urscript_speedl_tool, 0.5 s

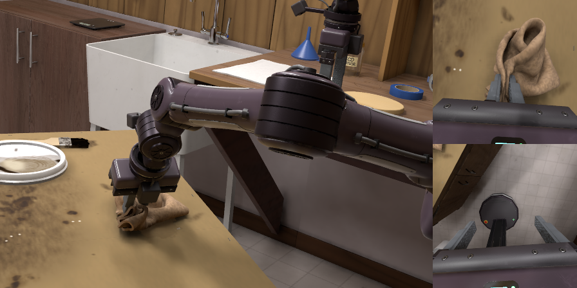R 258 327 1281, 0 100 0, 38 0 92, 110. L -93 544 1119, -19 86 46, 92 0 38, 13. Camera 1492, 4 34 94, 99 -11 0

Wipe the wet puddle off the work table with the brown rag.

speedl(in_tool([0.000, 0.001, 0.000, 0.00, 0.00, 0.00]), a=5) # right
rq_move(0) # right
speedl(in_tool([0.020, 0.067, 0.011, 0.00, 0.00, 0.00]), a=5) # left
rq_move(239) # left
